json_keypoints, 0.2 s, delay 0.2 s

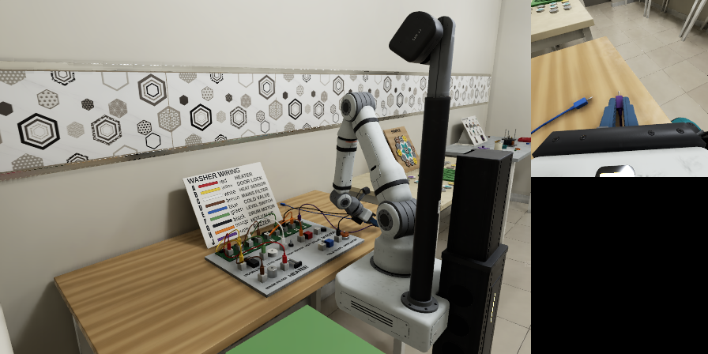R 296 -283 855, -29 -74 -61, -93 37 0, 12. Base. Camera -384 958 1415, 72 -65 -25, -68 -73 -3
{"arm": {"points": [331.4, -194.5, 928.4, 311.2, -289.0, 855.4, 281.5, -277.3, 855.4]}, "base": [0.0, 0.0, 0.000]}

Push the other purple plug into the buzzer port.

{"arm": {"points": [356.9, -178.7, 1029.4, 332.6, -249.4, 935.0, 314.7, -240.5, 935.0]}}
